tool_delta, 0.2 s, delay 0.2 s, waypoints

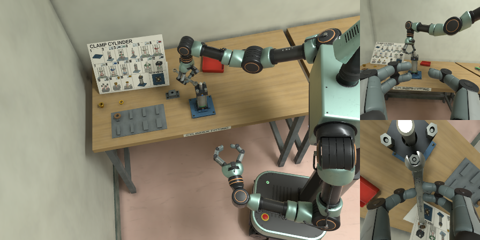R -76 1291 1087, -4 100 -4, -71 -6 -70, 9, tips 0 -14 129, 12 11 130, -12 11 131. L 92 1237 662, -16 -11 98, 99 0 16, 29, tips 0 24 129, 12 -23 131, -12 -23 131. Base. Camera 2317, -7 84 54, 100 9 0

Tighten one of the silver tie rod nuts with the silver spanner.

R499499504500500501491t500509495i500492496m500492496 L501500500500500500499t500501500i500500500m500500500 B500500500
